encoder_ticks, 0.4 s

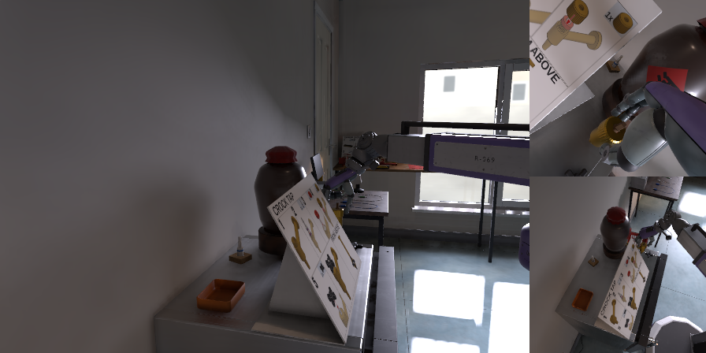R joints 56 91 114 33 -75 -66, 492 -461 1015, -1 1 -100, 99 11 -1, 43, tips 15 19 122, 23 77 123, 6 77 123, -8 31 78, -18 32 70. Torso joints 711. Base. Camera 594 729 1324, 10 -98 -16, -99 -10 -2
2680,3079,114,2424,1196,1293,43,15,19,122,23,77,123,6,77,123,-8,31,78,-18,32,70,711,0,0,2048

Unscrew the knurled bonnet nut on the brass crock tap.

2587,3080,47,2034,1433,2072,43,15,18,122,24,77,123,6,77,123,-8,31,76,-18,32,71,711,0,0,2048
